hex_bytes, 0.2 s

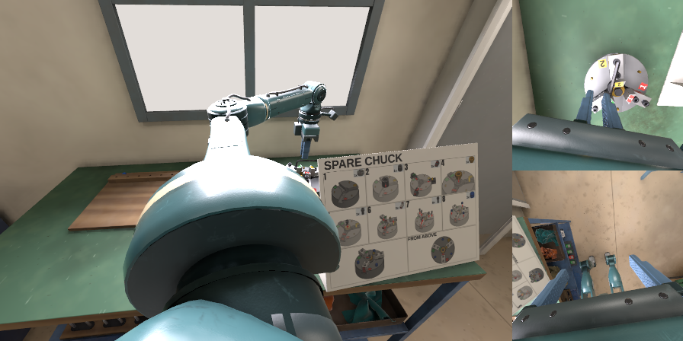R 451 156 -81, 0 100 0, 18 0 -98, 110. L 172 356 640, 1 100 1, 0 1 -100, 17. Base. Head 80 34. Camera 488, 0 56 83, 100 0 0

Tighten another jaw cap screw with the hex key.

8008008008008008000007618A47C5800800800D7F800800800800800
